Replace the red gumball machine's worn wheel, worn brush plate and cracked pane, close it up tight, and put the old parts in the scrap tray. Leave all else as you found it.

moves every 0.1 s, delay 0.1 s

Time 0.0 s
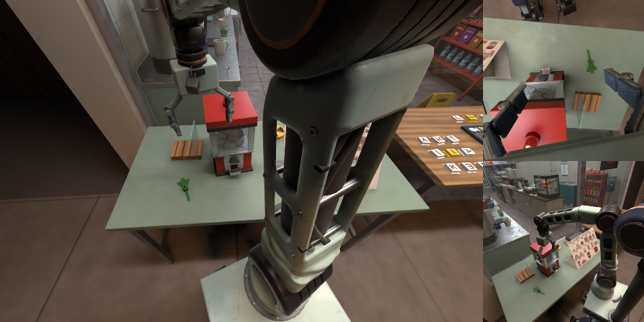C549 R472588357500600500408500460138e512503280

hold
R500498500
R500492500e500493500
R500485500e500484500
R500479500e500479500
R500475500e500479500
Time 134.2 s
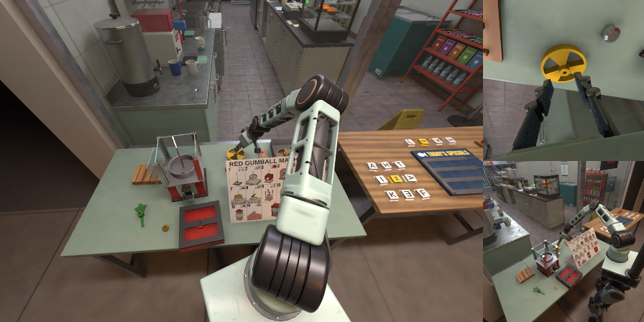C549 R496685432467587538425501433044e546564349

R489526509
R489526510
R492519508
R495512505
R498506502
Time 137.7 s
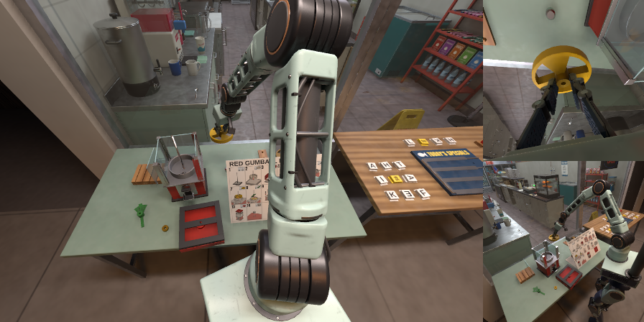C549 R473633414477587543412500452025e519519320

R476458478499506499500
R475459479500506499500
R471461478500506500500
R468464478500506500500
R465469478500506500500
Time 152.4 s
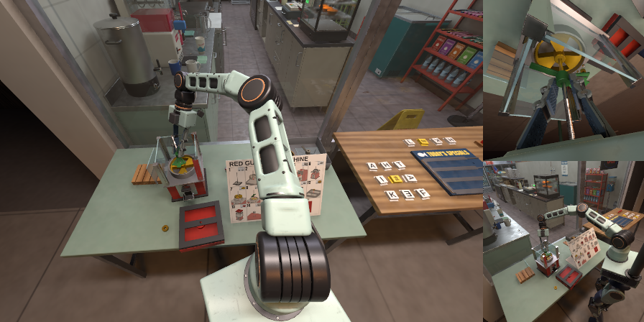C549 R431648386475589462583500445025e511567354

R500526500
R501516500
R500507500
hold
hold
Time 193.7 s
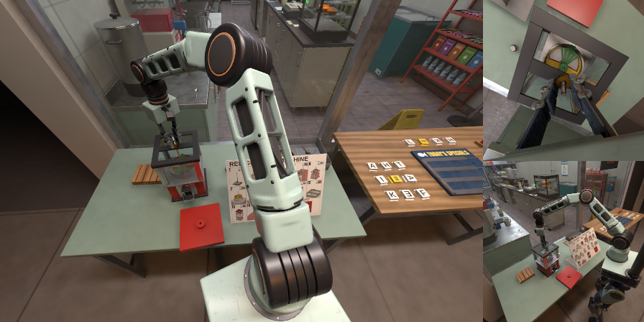C549 R430629386499600500424499435025e497534333

R501500500500561499500
R501500500500560499500
R501500500500560499500
R501500500500559499500
R501500500500559499500e490497492
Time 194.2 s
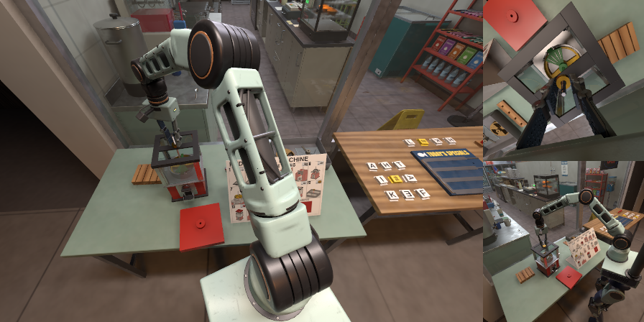C549 R431629386499600500405499531025e492532329

R501500500500560500500
R501500500500560500500
R501500500500560499500
R500500500500556499500
R500500500500535499500
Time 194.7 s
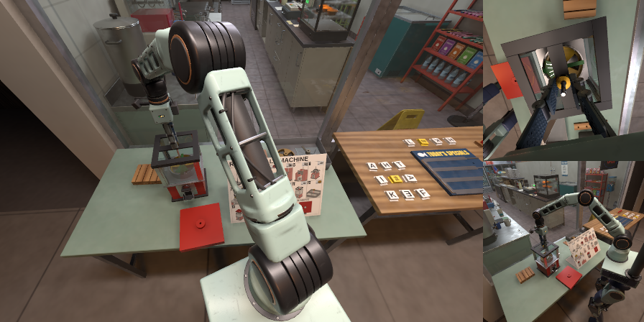C549 R432629386499600500486500599025e486530324

R500500500500513499500
hold
hold
R501500500500498500514
R501500500500492500511
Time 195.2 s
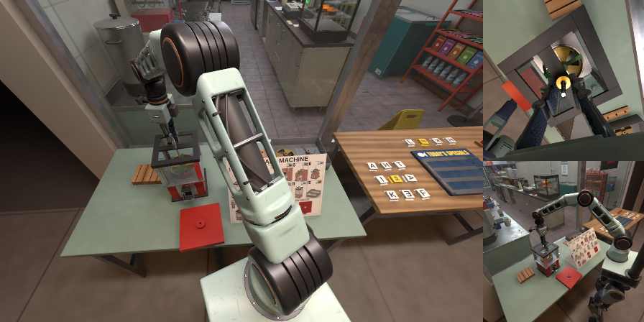C549 R432629386500600500506500600025e484529322

R500500500500472500500
R500500499500452500500e511503510
R500500499500443500500
R500500500500441500500
R499500500500440500500
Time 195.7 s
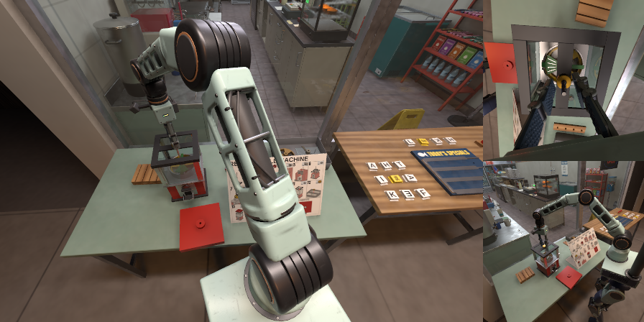C549 R431629386500600501439499579036e488530325

R500500501500441499500
R501500501500441499500e511506511
R500500500499442500500
R500500500499442500500
R500500500500442500500
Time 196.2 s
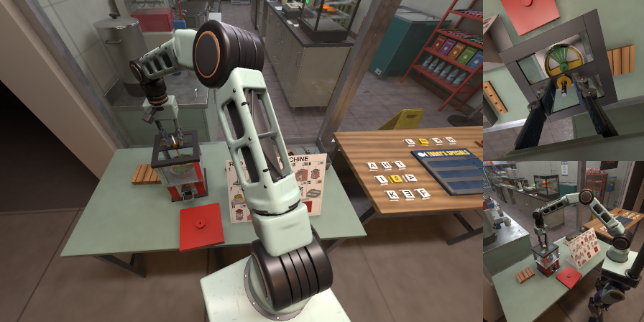C549 R431629386500600500405500470036e494533331

R500501499500441500500
R500500500500441500500e513507511
R500500500500442500500
R500501500500440500500
R500501499500441500500
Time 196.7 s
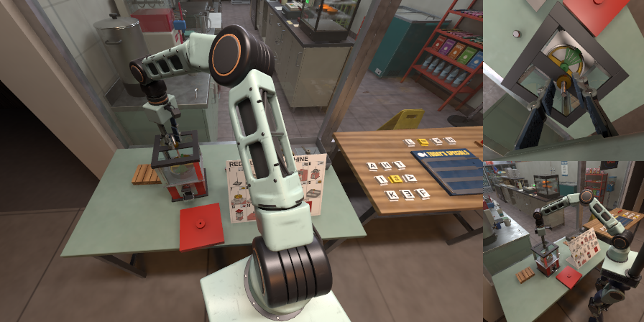C549 R430629385500600500484500401036e500537336

R500500500499441500500
R500500501500441500500e510512511
R500501500500441500500
R500500500500441500500
R500500500500441500500
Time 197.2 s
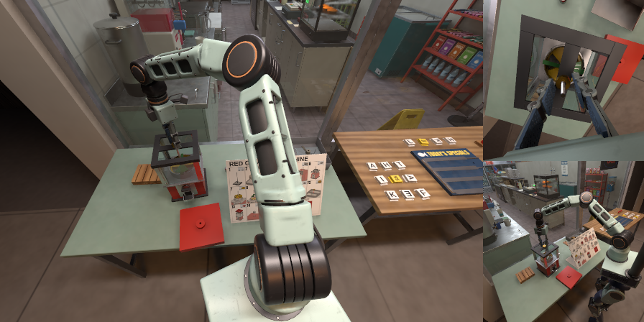C549 R431629385500600500582500443036e505542341

R500500500500442500500e508513510
R500500500500441500500
R500500501500441500500
R500500500500445500464
R500500500500464500500
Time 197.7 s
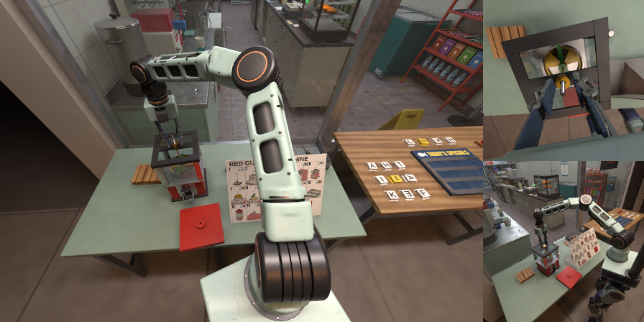C549 R432629385500600500589500546036e509548346

R500501500500489500500
R500500500500521500500e499498499
R501500500500547500500
R501500500500558500500
R501500500500559500500
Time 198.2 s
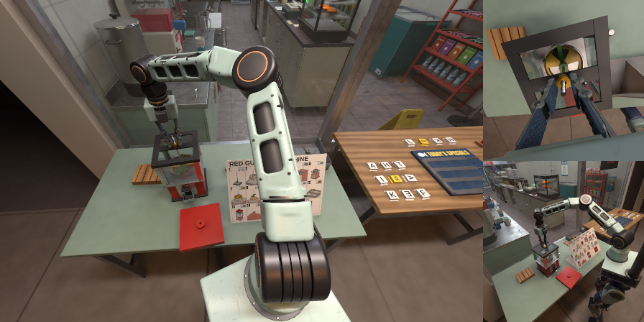C549 R431629385500600500600500503025e507546344

R501500500500560499500e493489492
R501500500500562499500
R501500500500561500500
R501500500500560500500
R501500500500560499500e491491491
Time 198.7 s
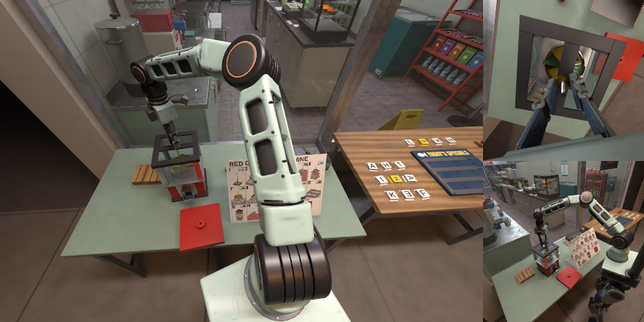C549 R430630385499600500546500411025e503540339

R501500500500560499500
R501500500499559499500
R501500500500560499500
R501500499500561499500
R501500499500559500500e491494491
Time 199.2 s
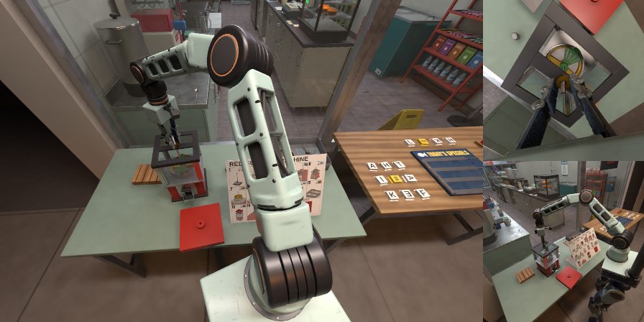C549 R430630386500600500439500421025e497535334

R501500499500560500500
R501500500500561500500
R501500500500560500500
R501500500500559500500
R501500500500560500500e490496493
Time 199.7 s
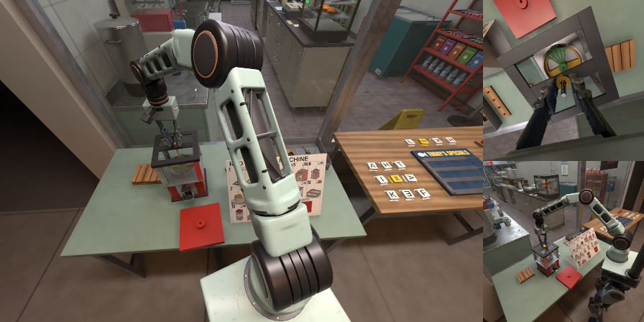C549 R431629386499600500402499521025e492531328

R501500500500559499500
R501500500500559500500
R501500499500561500500
R501500500500561500500
R500500500500556500500
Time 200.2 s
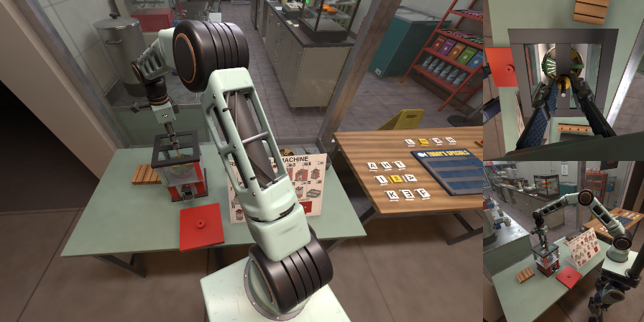C549 R431630386499600500465500594025e487530325

R500500500500535499500
R500500500500513499500
hold
hold
R500500500500498500515
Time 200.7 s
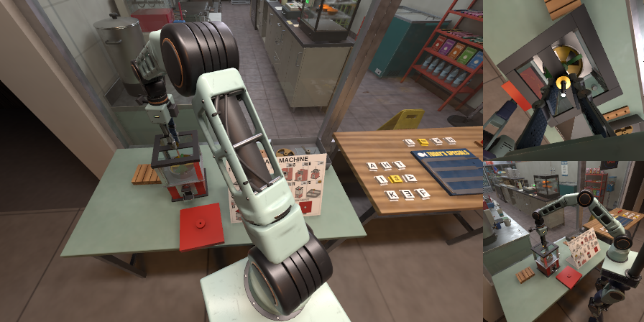C549 R432630386500600500507500600025e484530322

R501500500500492500511e505500503
R500500500500472500500
R500500500500452500500
R500500500500443500500
R500500499500441500500
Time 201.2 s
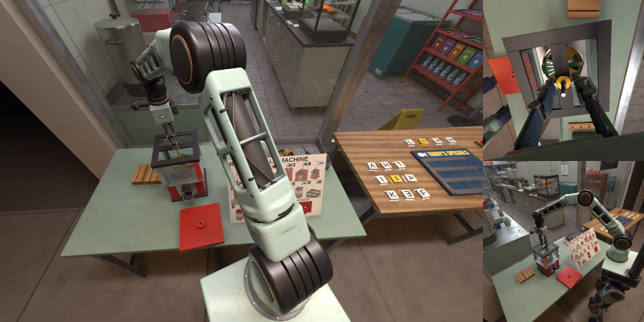C549 R432630386500600500458500591036e486530324

R500500500500440500500e513503510
R500500500500442500500
R500500500500441500500
R500500500499441500500
R500500500499441500500
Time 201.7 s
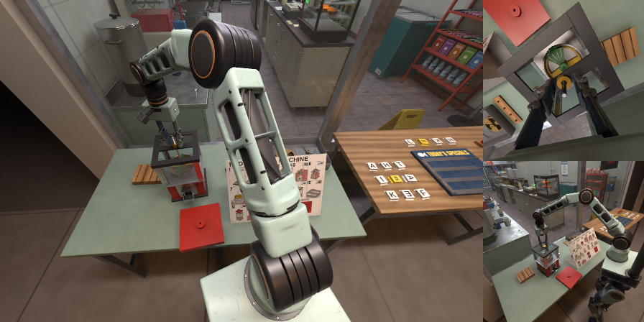C549 R431629386500600500400500492036e493532330

R500500500500441500500e513507511
R500501500500441500500
R500500501500441500500
R500500500500441500500
R500500500500442500500
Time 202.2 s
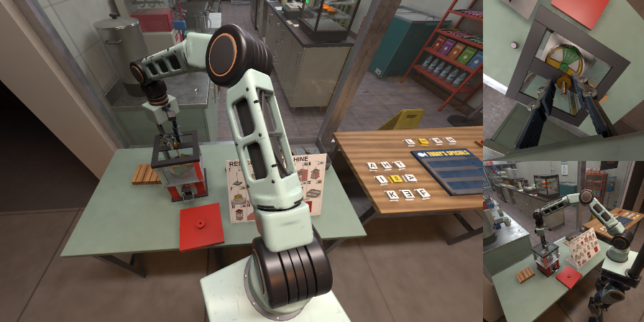C549 R430629386500600500464500407036e499536335

R500501500500442500500e510511511
R500501500500442500500
R500500500500441500500
R500499500500440500500
R500500500500441500500e509512511
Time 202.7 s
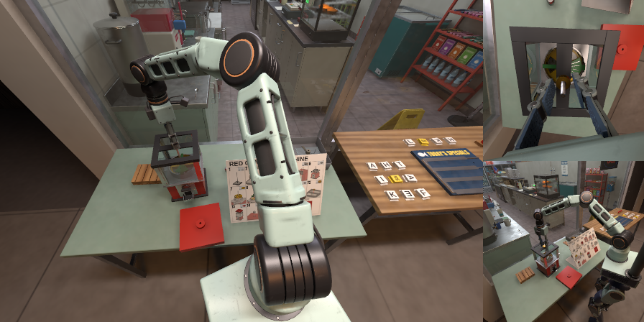C549 R431629385500600500567500426036e504541340

R500501500500441500500
R500501500500441500500
R500500500500441500500
R500500500500441500500e506513509
R500500500500446500464
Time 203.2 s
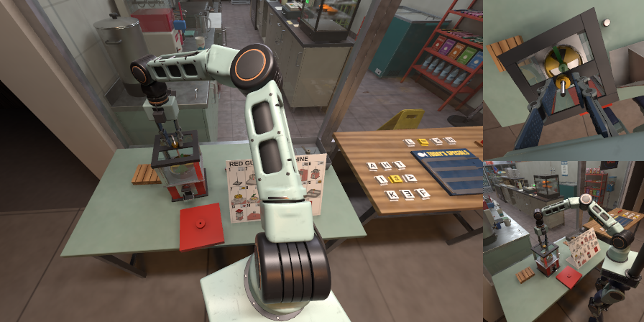C549 R432630385500600500596500527036e508548345

R500500501500465500500
R500500500500489500500
R501500501500521500500
R501500500500546500500e496492495
R501500500500558499500
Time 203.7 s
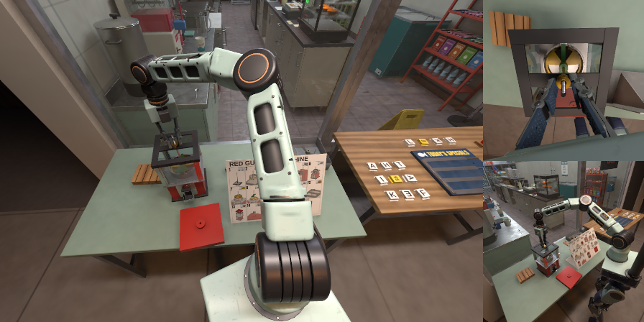C549 R431630385500600500597500525026e508548345

R501500500500561499500
R501500500500560500500
R501500500500560499500e493489492
R501500500500560499500
R501500500500560499500
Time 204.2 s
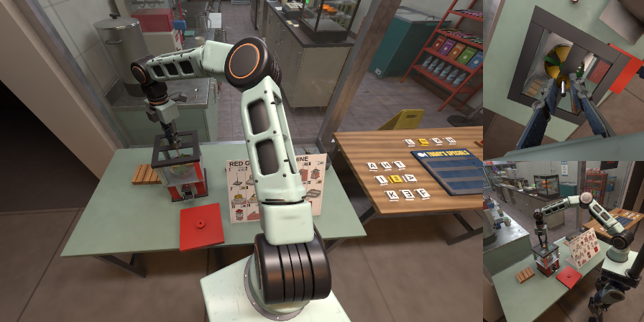C549 R431630385500600500564500423025e504542341

R501500500500560499500
R501500500500561499500e491492491
R501500500500559499500
R501500500500560500500
R501500500500561500500
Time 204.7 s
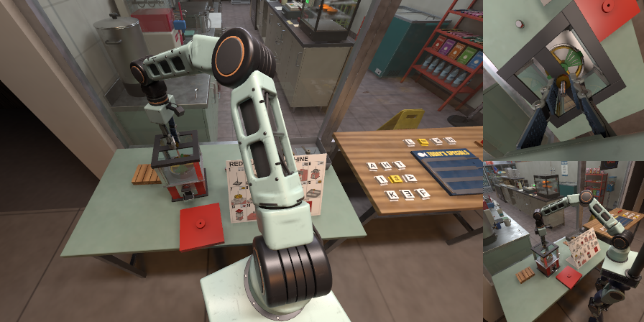C549 R430630386499600500459500409025e499536335

R501500500500560499500
R501500500500560499500e490494491
R501500500500560499500
R501500500500559499500
R501500500500560500500
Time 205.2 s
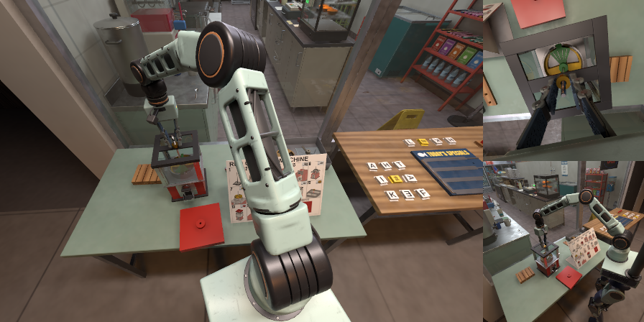C549 R431630386500600500400500499025e493533330

R501500500500559500500
R501500500500559500500
R501500500500560500500e491497492
R501500500500559499500
R501500499500559499500
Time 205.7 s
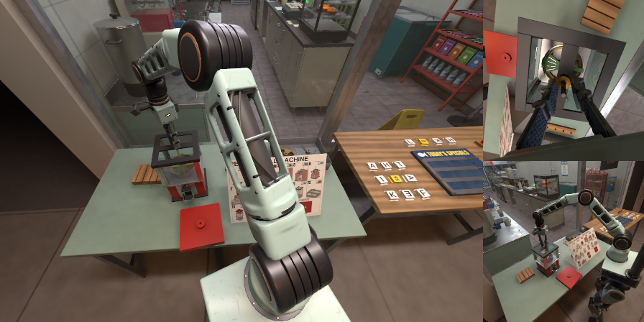C549 R431630386499600500456500590025e487530325

R501500499500555499500
R501500499500535499500
R501500500500512499500
hold
hold
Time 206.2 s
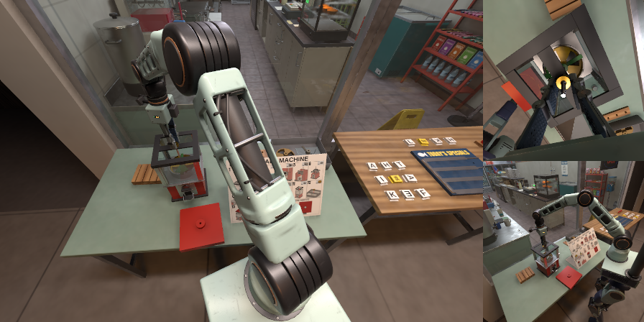C549 R432630386500600500508500600025e484530322

R501500500500497500515
R501499500500492500511
R500499500500473500500
R499500500500452500500e510502509
R500501500500443500500
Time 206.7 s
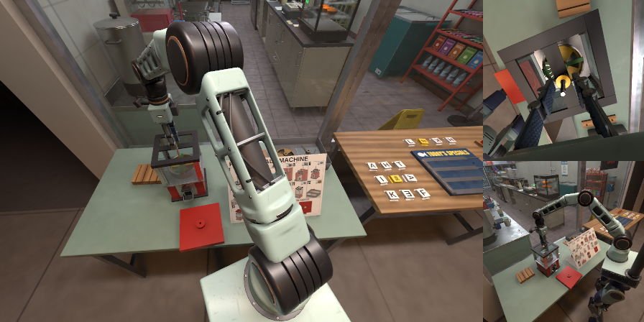C549 R432630386500600500469500595036e487530324

R500500500500441500500
R499500499500441500500
R499500500500442500500
R501500500500441500500e513505511
R500500500500441500500
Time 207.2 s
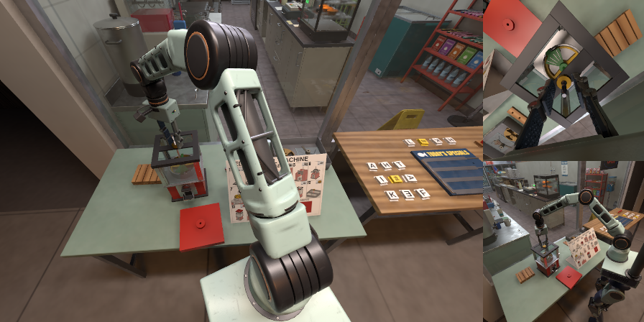C549 R431630386500600500401500513036e492532329

R500500500500442500500
R500501500500441500500
R500501500500440500500
R500500500500440500500e512509512
R500500500500441500500
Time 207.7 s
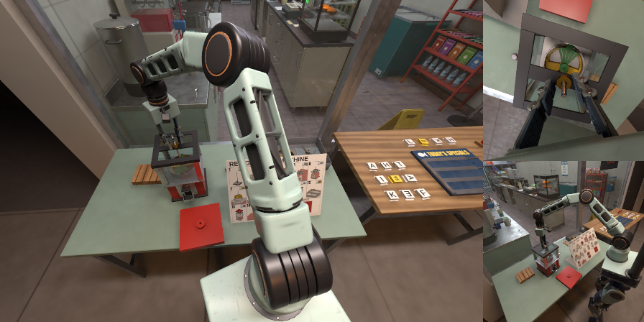C549 R430630386500600500444500417036e498535334

R500500500500442500500
R500500500500442500500
R500500500500442499500
R500500500500441499500e509512511
R499500500500441500500
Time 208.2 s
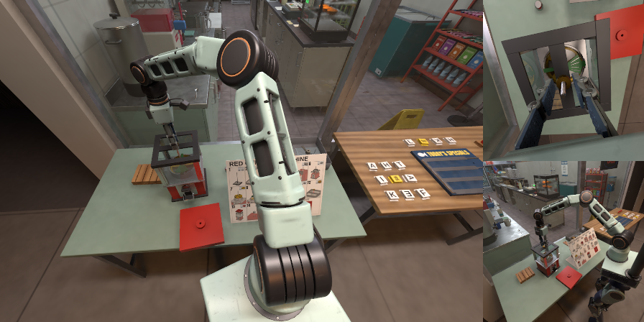C549 R431630385500600500548500412036e503540340

R500501501500441500500
R500501500500441500500
R500501499500442500500
R501500499500445500464e508512509
R500500500500464500500
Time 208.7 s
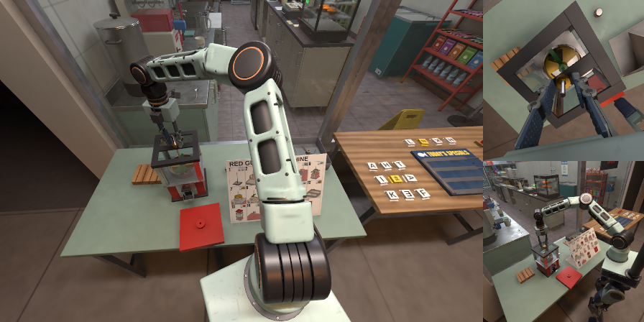C549 R431630385500600500600500503035e508546344

R499500500500489500500
R500500500500521500500
R501500500500547500500
R501500500500558500500e494490493
R501500500500559500500
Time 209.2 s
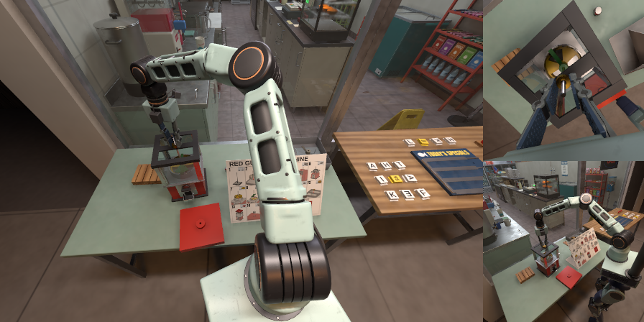C549 R431630385500600500591500459025e506544343

R501499500499560500500
R501499500499560500500
R501500500500561499500
R501500500500559499500e490491491
R501500500500560499500
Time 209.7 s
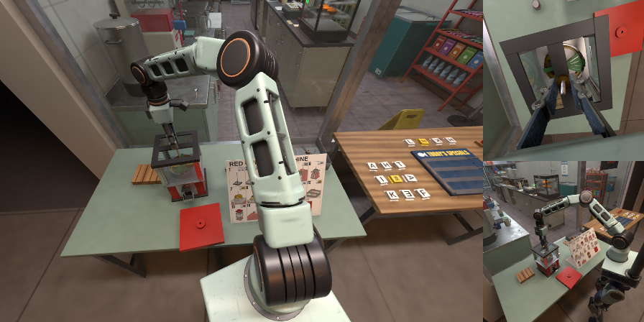C549 R430630385499600500514500401025e502539338

R501500500500561499500
R501500500500561500500
R501499500500560500500e491493491
R501499500500560500500
R501499500500559499500
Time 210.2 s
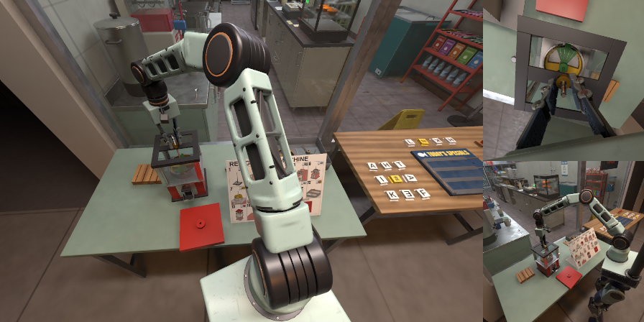C549 R430630386499600500411500455025e496534332

R501499500500559499500
R501500500500560500500
R501500500500560500500e490496492
R501500500500560500500
R500500500500562500500
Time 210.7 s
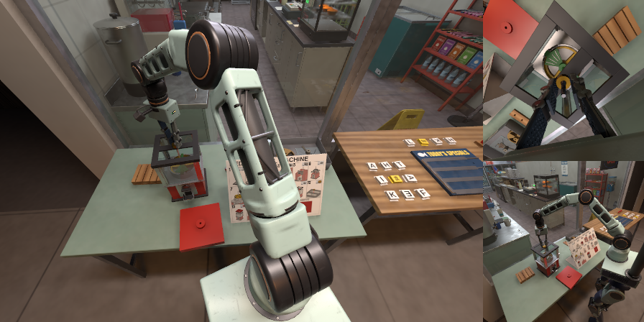C549 R431630386499600500420499560026e490531327

R500500499500561500500
R499500499499561500500
R500500500500558500500e490499493
R500499500500536499500
hold
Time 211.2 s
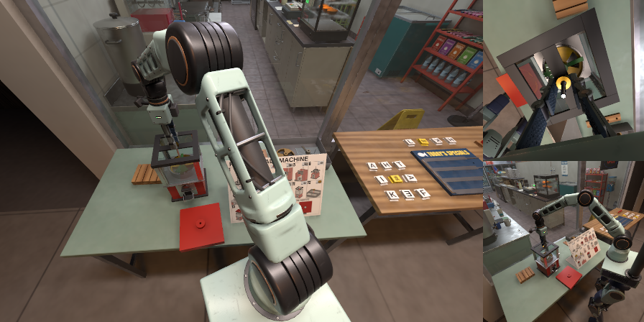C549 R432630386500600500504500600027e485530323

R500499500500503500500
hold
R500499500500502500517
hold
hold
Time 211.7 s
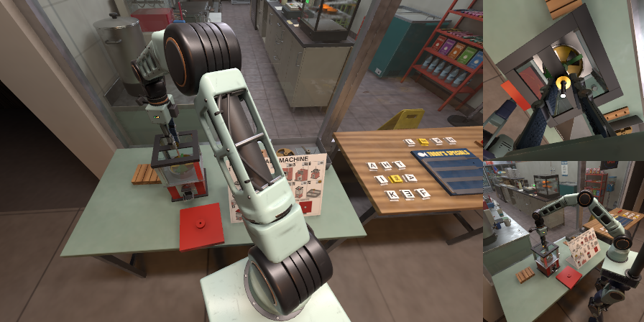C549 R432630386500600500507500600032e484530323

hold
hold
hold
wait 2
R500486499
R500472499
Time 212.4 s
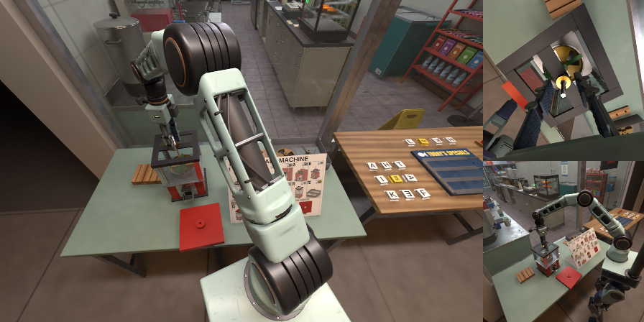C549 R432628386500600500507500600044e485529322

R501463499
R503464498500498500512
R508467489500494500500
R514473477500490500500
R519486466500487500500
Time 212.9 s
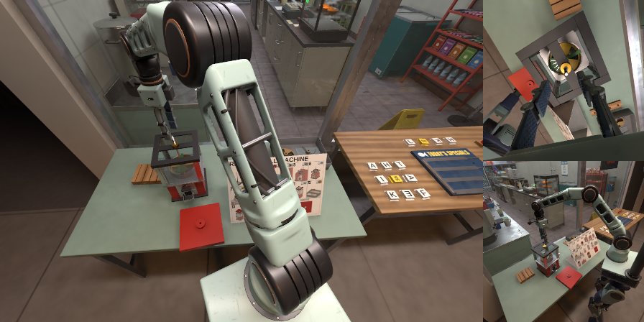C549 R435610381500600500499500600056e490521315

R520500461500486500500
R520513459499486500500
R519521459499486499500
R518529461499486499500
R516535463499486500500
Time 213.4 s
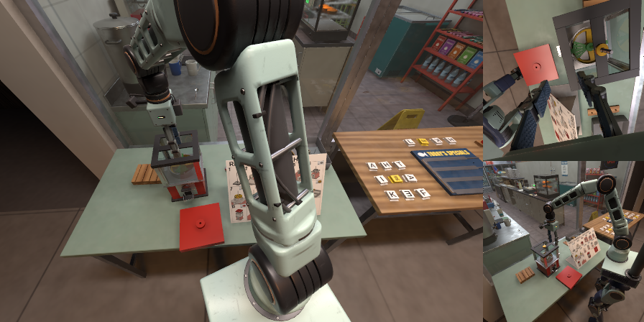C549 R445617359500600501472499596056e499511300

R513539468500485500500
R511542471500485499500e502499502
R509544474499485499500
R508545477499485500500
R508547479500484500500
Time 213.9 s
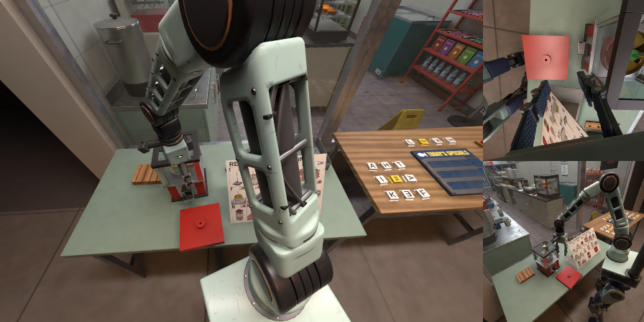C549 R451641344500600500447500585056e499511302

R507548480500484500500
R506548481500485500500
R505548481500485501500
R505548481500485501500
R506546484500486500500
